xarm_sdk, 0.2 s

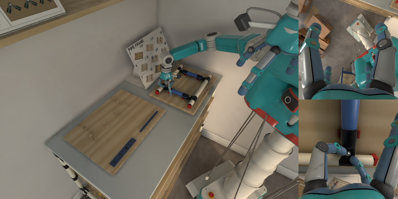R 253 -629 849, -4 6 -100, 97 -23 -5, 15, tips 0 -14 111, 97 0 108, 0 14 111, -96 0 108. L 417 -18 1390, 0 0 -100, 0 -100 0, 126, tips 0 73 123, 73 0 123, 0 -73 123, -73 0 123. Base. Camera 770 129 1616, -33 -64 -70, -89 45 0
right.set_servo_cartesian([253.2, -629.5, 849.3, -177.2, -3.0, 76.6])
right.set_gripper_position(99)
right.move_thumb(0.0, -14.0, 111.2)
right.move_index(96.6, 0.0, 108.2)
right.move_middle(0.0, 14.1, 111.2)
right.move_ring(-96.3, 0.0, 108.3)
left.set_servo_cartesian([417.3, -17.7, 1390.4, -179.9, 0.2, 0.0])
left.set_gripper_position(850)
left.move_thumb(0.0, 72.7, 123.1)
left.move_index(72.8, 0.0, 123.1)
left.move_middle(0.0, -72.8, 123.1)
left.move_ring(-72.8, 0.0, 123.1)
base.move(0.0, 0.0, 0.0)

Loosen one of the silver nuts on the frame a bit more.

right.set_servo_cartesian([253.5, -629.0, 848.3, -176.7, -2.4, 67.9])
right.move_thumb(0.0, -14.0, 111.0)
right.move_index(96.7, 0.0, 108.6)
right.move_middle(0.0, 13.8, 111.2)
right.move_ring(-96.7, 0.0, 107.9)
left.set_servo_cartesian([417.2, -17.6, 1390.4, -179.9, 0.3, 0.0])
base.move(0.0, -0.1, 0.0)
